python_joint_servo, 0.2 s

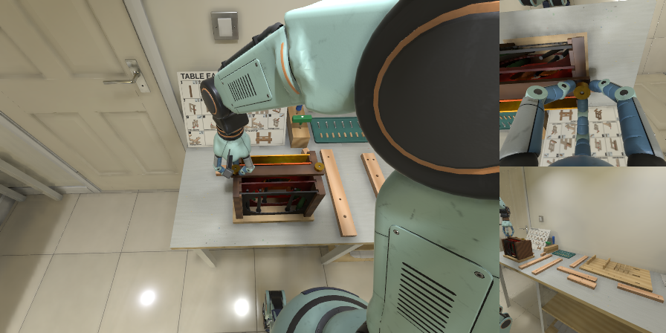R joints -36 19 107 -5 50 -21, 366 270 230, -1 -1 -100, 50 87 -1, 24, tips 0 -21 147, 17 10 147, -17 10 147. Torso joints 302. Base. Camera 40 213 742, 54 3 -84, 5 -100 0
arm.servo_j([-0.635, 0.328, 1.871, -0.081, 0.873, -0.364])
arm.gripper.move(0.024)
arm.move_thumb(0.000, -0.021, 0.147)
arm.move_index(0.017, 0.010, 0.147)
arm.move_middle(-0.017, 0.010, 0.147)
torso.move(0.302)
base.move(0.000, 0.000, 0.000)

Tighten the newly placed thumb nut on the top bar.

arm.gripper.move(0.008)
arm.move_thumb(0.000, -0.017, 0.145)
arm.move_index(0.012, 0.007, 0.145)
arm.move_middle(-0.012, 0.007, 0.145)
